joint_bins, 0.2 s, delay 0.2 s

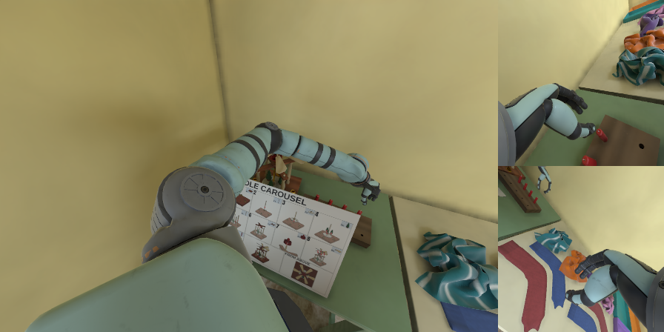R joints 29 83 -13 96 119 -75 -2, 483 -418 333, 9 -3 -100, 80 59 6, 32, tips 13 17 104, 20 61 105, 6 62 105. L joints 67 53 -80 79 70 -39 74, 608 192 151, 2 -31 -95, -100 -3 -1, 27, tips 13 -19 104, 20 -59 105, 5 -59 105. Torso joints 340. Base. Head 61 41. Camera 55 73 677, 34 66 -67, 87 -48 -4

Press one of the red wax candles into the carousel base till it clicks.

128 128 128 128 128 128 128 101 128 128 128 128 128 128 128 128 128 127 126 128 126 128 129 127 86 128 128 128 128 128 128 128 128 128 128 128 128 128 128 128
